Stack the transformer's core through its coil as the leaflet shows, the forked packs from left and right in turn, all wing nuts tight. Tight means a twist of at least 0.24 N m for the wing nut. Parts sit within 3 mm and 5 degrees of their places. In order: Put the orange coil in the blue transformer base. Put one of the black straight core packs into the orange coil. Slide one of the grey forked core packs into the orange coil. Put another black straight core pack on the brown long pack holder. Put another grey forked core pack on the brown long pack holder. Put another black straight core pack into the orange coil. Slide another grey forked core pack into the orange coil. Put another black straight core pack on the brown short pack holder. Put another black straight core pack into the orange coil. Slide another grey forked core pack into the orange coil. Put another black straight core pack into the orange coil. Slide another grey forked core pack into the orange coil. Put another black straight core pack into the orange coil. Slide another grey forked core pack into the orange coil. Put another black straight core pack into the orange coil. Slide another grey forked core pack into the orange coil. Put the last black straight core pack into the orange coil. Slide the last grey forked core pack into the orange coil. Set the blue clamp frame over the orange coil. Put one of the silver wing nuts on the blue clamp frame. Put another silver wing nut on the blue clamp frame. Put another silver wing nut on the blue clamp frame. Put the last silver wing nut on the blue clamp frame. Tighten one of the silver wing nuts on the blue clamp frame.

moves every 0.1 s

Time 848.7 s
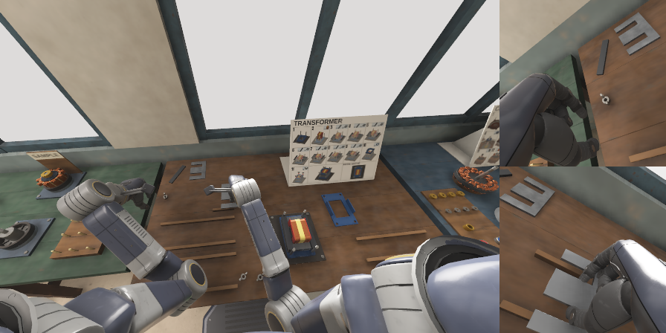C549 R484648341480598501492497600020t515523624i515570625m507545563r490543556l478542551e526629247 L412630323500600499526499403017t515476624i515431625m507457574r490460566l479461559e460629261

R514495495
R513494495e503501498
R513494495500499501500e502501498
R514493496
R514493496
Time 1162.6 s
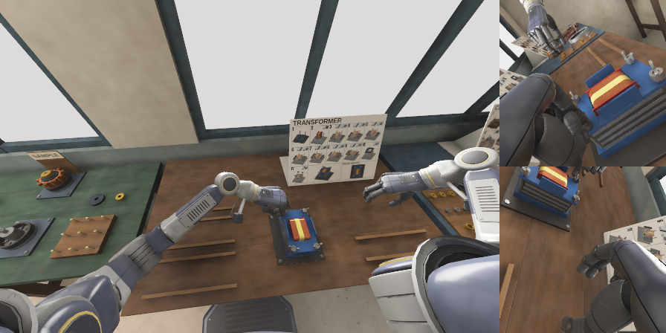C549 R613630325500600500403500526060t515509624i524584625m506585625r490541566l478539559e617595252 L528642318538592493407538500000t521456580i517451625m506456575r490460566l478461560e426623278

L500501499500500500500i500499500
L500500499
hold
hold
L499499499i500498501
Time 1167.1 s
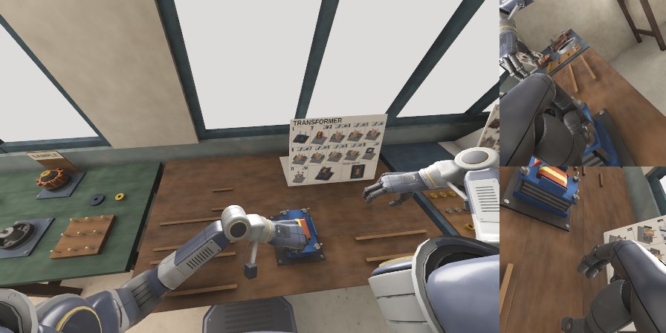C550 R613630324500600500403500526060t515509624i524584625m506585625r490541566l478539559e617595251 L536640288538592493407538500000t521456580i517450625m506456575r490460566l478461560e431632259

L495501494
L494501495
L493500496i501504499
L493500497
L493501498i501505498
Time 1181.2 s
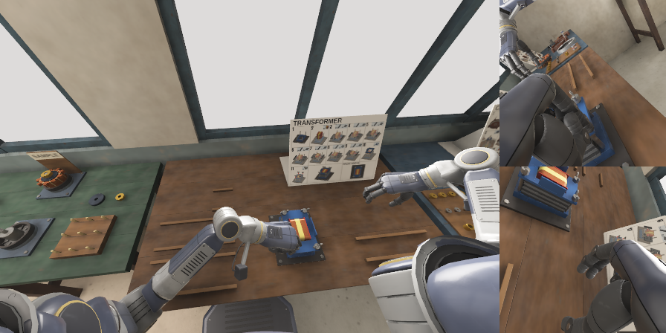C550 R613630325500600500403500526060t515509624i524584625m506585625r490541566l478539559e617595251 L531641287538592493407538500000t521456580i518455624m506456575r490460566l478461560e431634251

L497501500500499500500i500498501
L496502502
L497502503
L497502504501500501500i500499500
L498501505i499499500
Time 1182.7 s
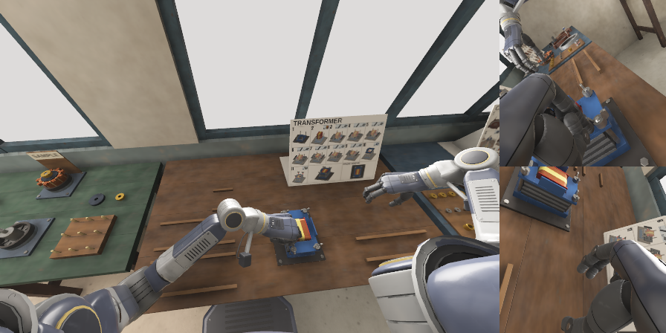C550 R613630325500600500403500526060t515509624i524584625m506585625r490541566l478539559e617595251 L533642294537593494407537500000t521457580i518456623m506456575r490460566l478461560e429632261

hold
Li499494502
Li498492502
Li498492502
L501500498
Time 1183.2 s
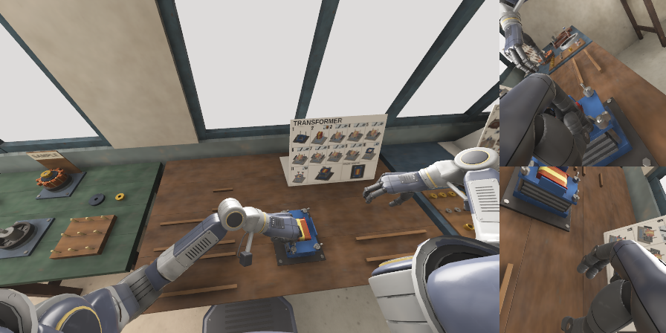C550 R613630325500600500403500526060t515509624i524584625m506585625r490541566l478539559e617595251 L533642294537593494407537499000t521456580i517454624m506456575r490460566l478461560e429631261

L503500497500500499500i498492502
L505500497
L505501497i498491502
L505501497
L504501495i498491502
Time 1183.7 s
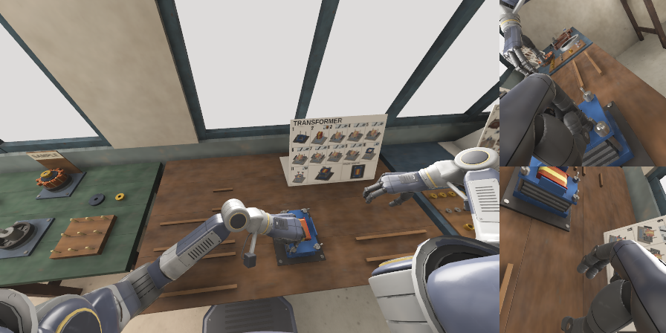C550 R613630325500600500403500526060t515509624i524584625m506585625r490541566l478539559e617595251 L536641294538592494407538499000t521456580i517452625m506456575r490460566l478461560e430631263

L504501494499500499500
L504501493
L502501493
L500501492
L499501492
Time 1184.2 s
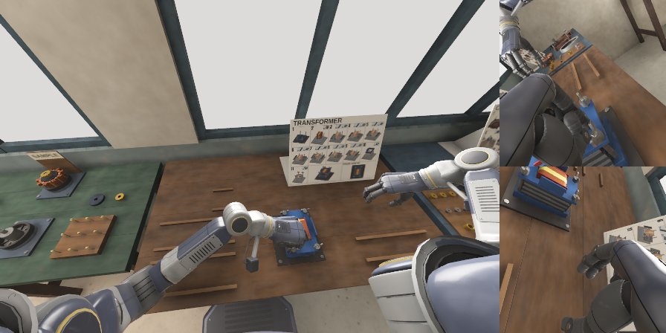C550 R613630324500600500403500526060t515509624i524584625m506585625r490541566l478539559e617595251 L537641291538592493408538499000t521456580i517449625m506456575r490460566l478461560e431632261

L499501491i499495501
L498501491i499496501
L497502492
L496502492i500499500
L496501493i500502499
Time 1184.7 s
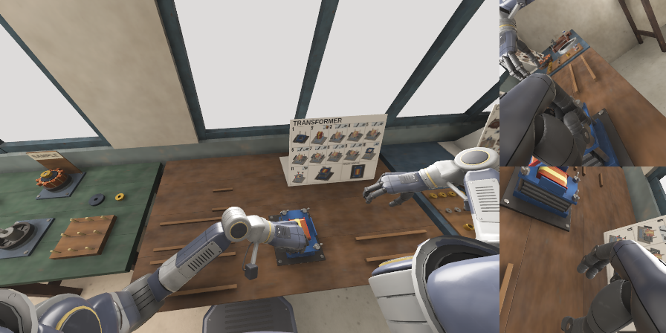C550 R613630324500600500403500526060t515509624i524584625m506585625r490541566l478539559e617595251 L537642287539592493408539499000t521456580i516444627m506456575r490460566l478461560e432633257

L494501495i501504498
L493501496
L492501497i501504498
L492501498i500503499
L493501498
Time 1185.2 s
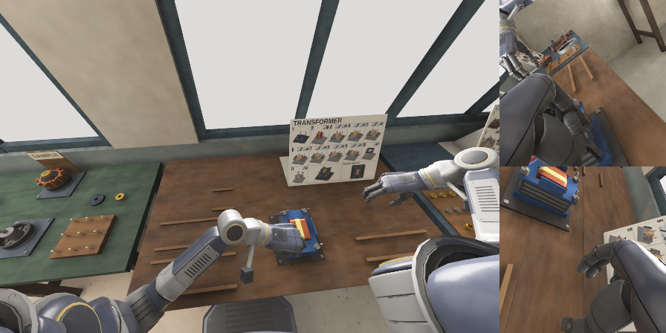C550 R613630325500600500403500526060t515509624i524584625m506585625r490541566l478539559e617595251 L534641286539592493408539499000t521456580i517453624m506456575r490460566l478461560e433634251

L494501499i500498501
L494501499i500498501
L494501501
L494501503e494498507
L494501504e494498508
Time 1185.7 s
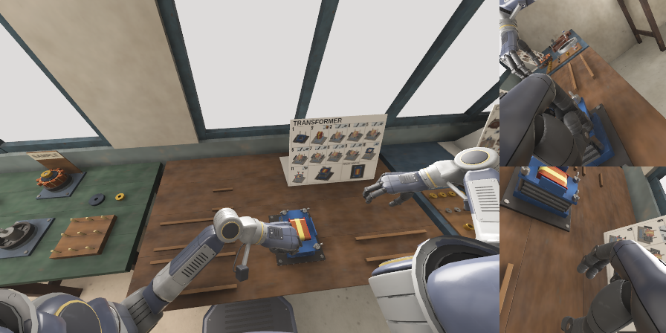C550 R613630325500600500403500526060t515509624i524584625m506585625r490541566l478539559e617595251 L531641287538592493408538499000t521456580i517451625m506456575r490460566l478461560e432635250

L496502504
L497502505
L497502507i500502499
L499501499500500500500
L499501499501499500500
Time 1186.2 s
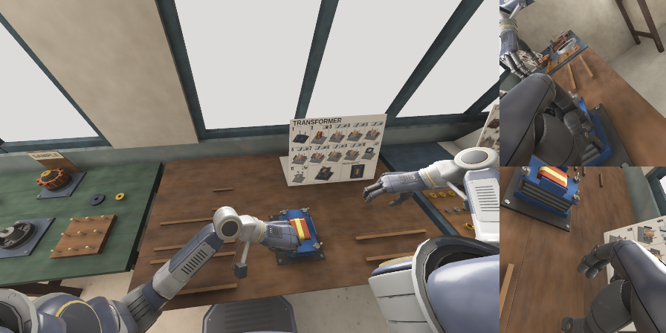C549 R613630325500600500403500526060t515509624i524584625m506585625r490541566l478539559e617595252 L531641288538592492408538500000t521456580i518452624m506456575r490460566l478461560e431634252

Li499502499
Li499500500
Li499497501
hold
L498501499
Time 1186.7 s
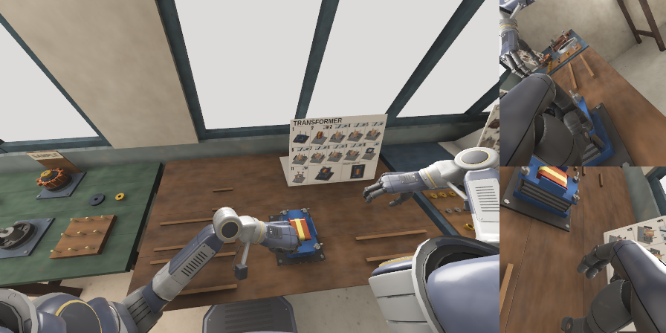C550 R613630325500600500403500526060t515509624i524584625m506585625r490541566l478539559e617595251 L531641288538592493408538499000t521456580i517452624m506456575r490460566l478461560e432634250

L497501500501500501500
L495501501i500497501
L494502503
L495502503
L497502503500500501500i500503499
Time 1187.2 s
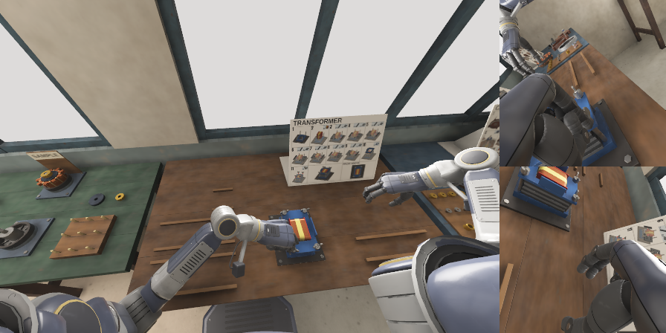C550 R613630325500600500403500526060t515509624i524584625m506585625r490541566l478539559e617595251 L529642289537593494407537500000t521456580i517449625m506456575r490460566l478461560e431634250

L499501503i500503499
L500500504
L501500505i500498501
L501501506
L502501506i499498501
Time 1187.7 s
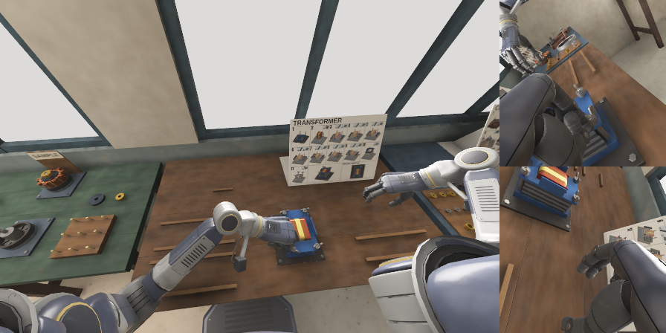C549 R613630325500600500403500526060t515509624i524584625m506585625r490541566l478539559e617595252 L530642292536593493407537500000t521456580i518454624m506456575r490460566l478461560e430633256

L503500506i499499500
L504500506i499497501
L504501505i499496501
L505501503i499493503
L506501502i498491503
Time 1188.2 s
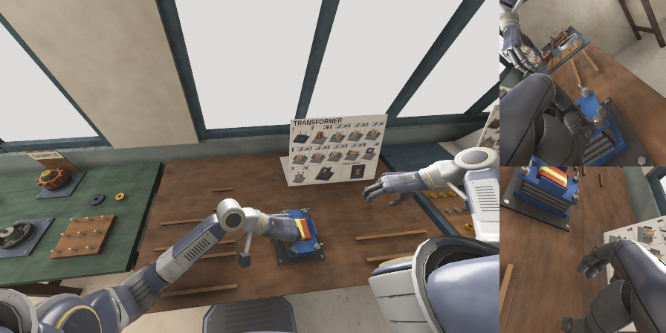C550 R613630325500600500403500526060t515509624i524584625m506585625r490541566l478539559e618595251 L533642294536593493407537500000t521456580i519460621m506456575r490460566l478461560e430632260

Li498489504
L503501501i498488504
Li497486505
L499501499i497485505
Li497484505
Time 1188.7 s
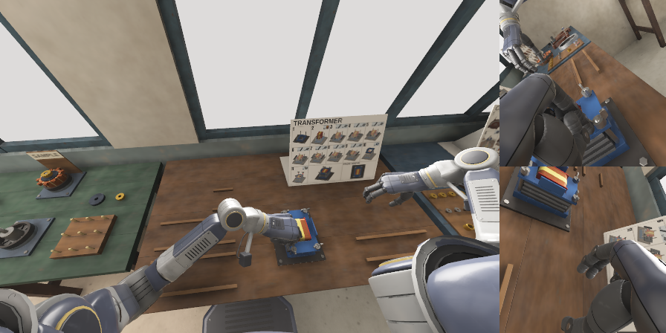C550 R613630325500600500403500526060t515509624i524584625m506585625r490541566l478539559e618595251 L533642294537593493407537500000t521456580i518457622m506456575r490460566l478461560e430632261

hold
Li497485504
Li497484505
hold
Li498489504
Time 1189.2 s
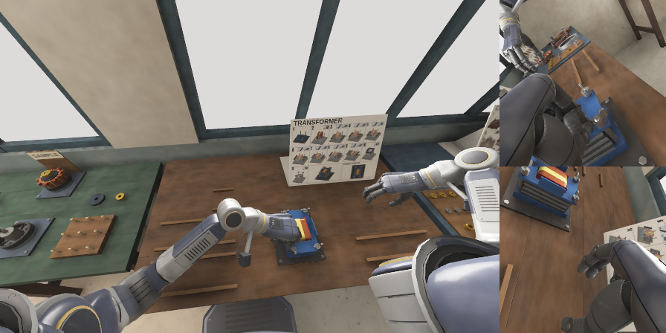C550 R613630325500600500403500526060t515509624i524584625m506585625r490541566l478539559e618595251 L533642294537593493407537500000t521456580i518456622m506456575r490460566l478461560e430632261

L499501499i497486505
L496501499i498492503
L497499499i498490503
L499497499i499498501
L500494498i500500501
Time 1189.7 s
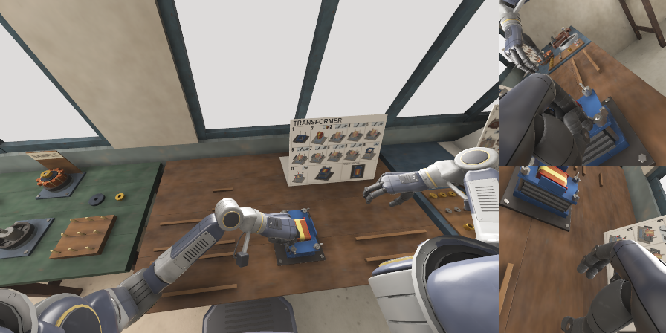C550 R613630325500600500403500526060t515509624i524584625m506585625r490541566l478539559e617595251 L531641294537593493407537500000t521456580i517452624m506456575r490460566l478461560e429632259

L500492498i500501500
L502492499
L505492500
L509493501i500502500
L513495502
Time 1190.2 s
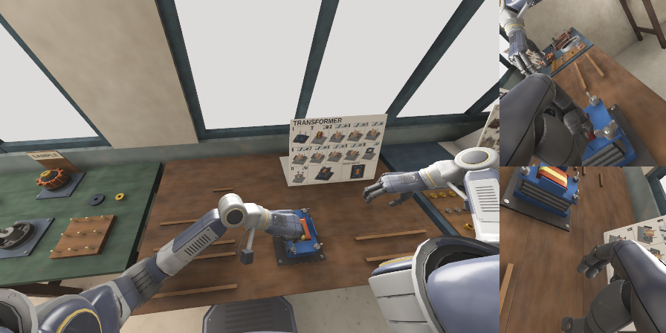C550 R613630325500600500403500526060t515509624i524584625m506585625r490541566l478539559e617595251 L535636294536593493407537500000t521456580i517453624m506456575r490460566l478461560e429630266

L518498502500500499500
L521500502i500498501
L523501502
L524502502
L521502502500499499500
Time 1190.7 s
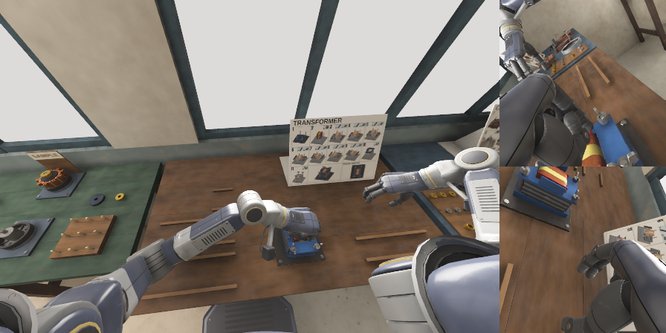C550 R613630325500600500403500526060t515509624i524584625m506585625r490541566l478539559e617595251 L547636296537593493407537500000t521456580i517452625m506456575r490460566l478461560e435626277

L517501501
L513500500
L508500500
L503501500
L500501499
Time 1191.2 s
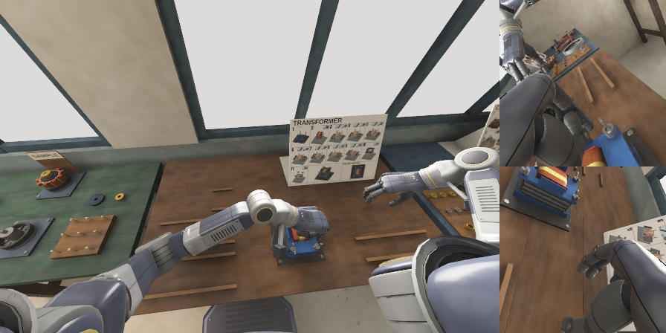C550 R613630325500600500403500526060t515509624i524584625m506585625r490541566l478539559e617595251 L553636297538592493407538499000t521456580i517452625m506456575r490460566l478461560e439624281

hold
hold
hold
L499504498
L499506498
L499507498
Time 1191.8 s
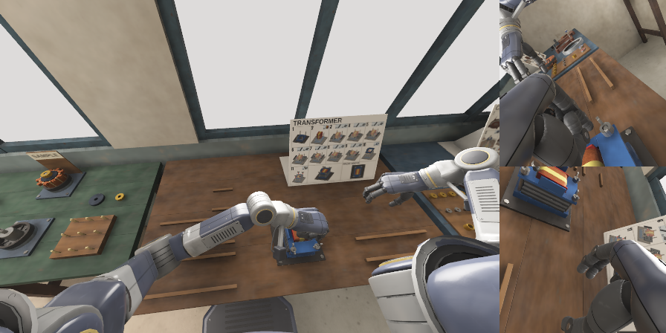C550 R613630325500600500403500526060t515509624i524584625m506585625r490541566l478539559e617595251 L553637296538592493407538499000t521456580i517452625m506456575r490460566l478461560e439625280

L499507498
L500506499
L500506499
L500506499
L501504499
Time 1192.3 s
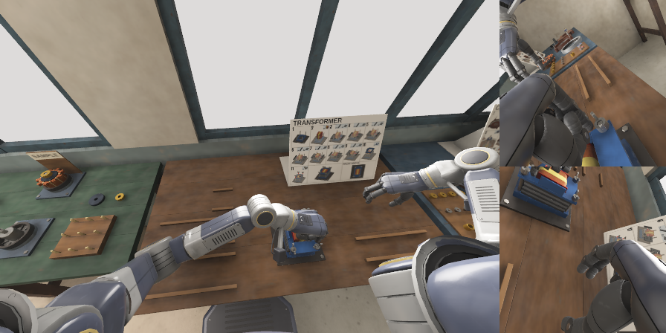C550 R613630325500600500403500526060t515509624i524584625m506585625r490541566l478539559e617595251 L553641296538592493407538499000t521456580i517452625m506456575r490460566l478461560e439626278

L503502498
L504501498
L504501497
L503500496
L503500495
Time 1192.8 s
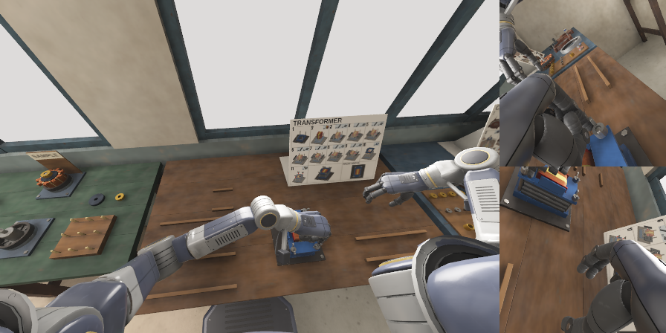C550 R613630325500600500403500526060t515509624i524584625m506585625r490541566l478539559e617595251 L555641295538592493407538499000t521456580i518452625m506456575r490460566l478461560e441625279

L502500494
L502500493
L500500492
L499500491i499499500
L498501491
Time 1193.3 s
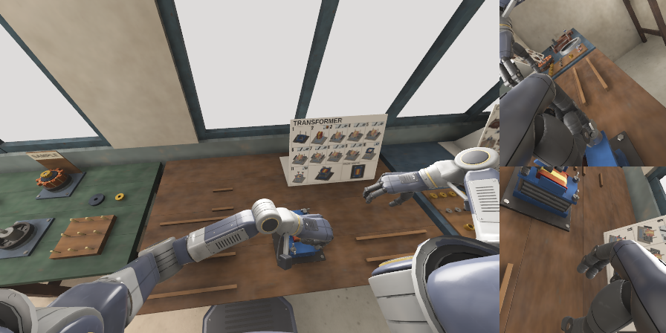C550 R613630324500600500403500526060t515509624i524584625m506585625r490541566l478539559e617595251 L556641292538592494407538499000t521456580i517452624m506456575r490460566l478461560e441626278

L498501492
L496501492i499498501e497499501
L495501492500501500500e496500500
L495501492i499500500
L495500493
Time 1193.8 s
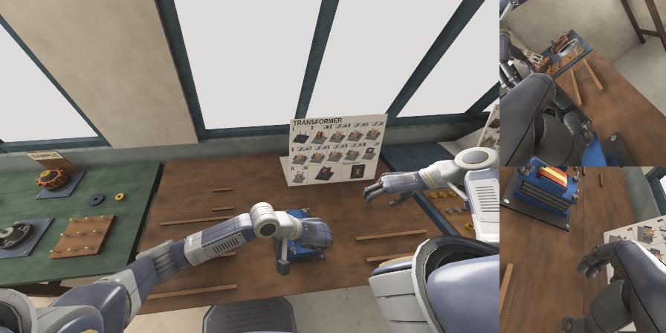C550 R613630324500600500403500526060t515509624i524584625m506585625r490541566l478539559e617595251 L554641289538592493407538500000t521456580i516448626m506456575r490460566l478461560e440627276

L495500494i500502499
L494501496i500504499
L493501496i501505498
L493501496
L493501498
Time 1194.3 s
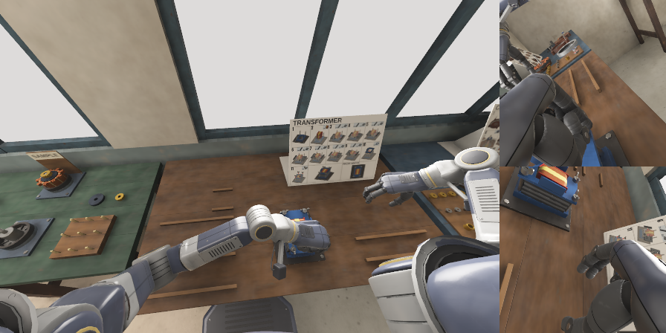C550 R613630325500600500403500526060t515509624i524584625m506585625r490541566l478539559e617595251 L552641288538592493407538500000t521456580i517449625m506456575r490460566l478461560e438628274

L493501501i501505499
L493501501
L493500501
L494500503i500506498
L496501504i500506498
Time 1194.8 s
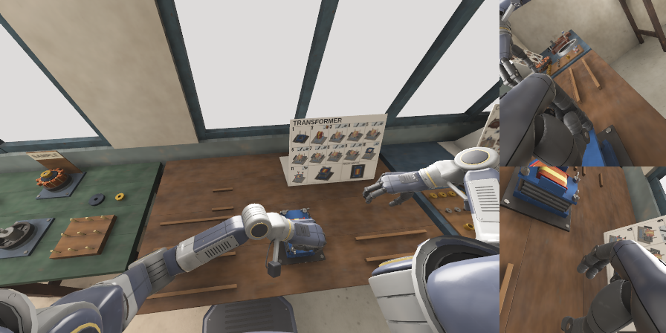C550 R613630325500600500403500526060t515509624i524584625m506585625r490541566l478539559e617595251 L549640289538592493407538500000t521456580i517452625m506456575r490460566l478461560e436629272

L496501505
L497501505
L498501506
L499500506
L500500506
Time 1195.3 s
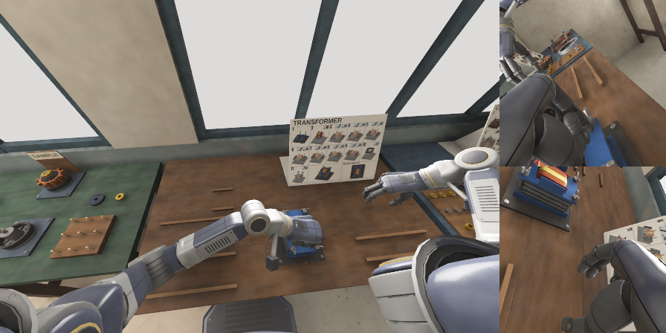C550 R613630325500600500403500526060t515509624i524584625m506585625r490541566l478539559e617595251 L549641292538592493407538500000t521456580i518455623m506456575r490460566l478461560e436628273

L501501506i500501500
L501501505
L502501504
L503501503
L503501503i499497501
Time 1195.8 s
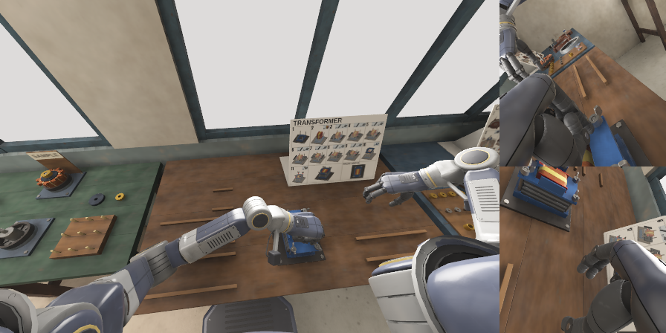C550 R613630325500600500403500526060t515509624i524584625m506585625r490541566l478539559e617595251 L550641295538592493407538500000t521456580i518457623m506456575r490460566l478461560e437627276

L504501503i499496501
L505501502i499495502
L505501501i499498501
L505501501
L506501499i499495502
